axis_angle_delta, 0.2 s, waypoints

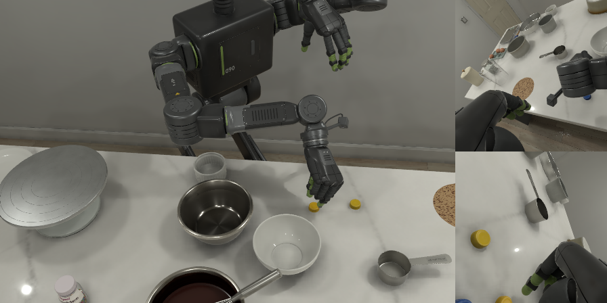R 641 -157 43, 4 -38 -92, 99 -8 8, 22, tips 19 8 124, 17 49 125, 5 40 64, -10 38 59, -22 37 54. L 436 22 282, 0 0 -100, -100 0 0, 96, tips 15 12 123, 21 -106 124, 4 -106 125, -13 -107 122, -28 -104 102. Camera 1150 -657 884, -65 35 -68, 55 83 -11

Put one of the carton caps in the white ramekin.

right position: 0.0 -0.1 -0.3; rotation: -0.03 1.00 0.02 0.7; gripper: 2.4; thumb: 0.0 -0.2 0.0; index: 0.0 0.0 0.0; middle: 0.0 0.0 0.1; ring: 0.0 0.0 0.0; little: 0.0 0.0 0.0
left position: 0.0 0.0 0.0
